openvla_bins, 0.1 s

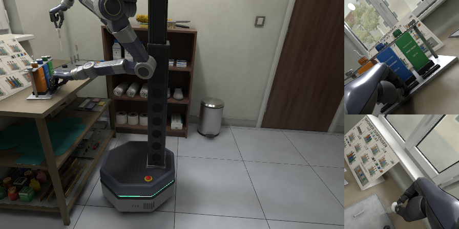R -743 -575 1361, -13 90 41, -90 6 -43, 0, tips 15 36 124, 16 52 126, 7 44 67, -10 42 60, -21 40 55. L -637 -156 1155, -62 70 35, 79 55 28, 0, tips 11 -48 121, 21 -48 125, 4 -53 127, -12 -47 121, -28 -49 110. Base. Camera 1199, 5 -89 -45

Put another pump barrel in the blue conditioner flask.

131 134 111 129 119 122 0 128 128 128 128 128 128 128 128 128 128 128 128 128 128 128 128 128 128 128 128 128 0 128 128 128 128 128 128 128 128 128 128 128 128 128 128 128 128 128 128
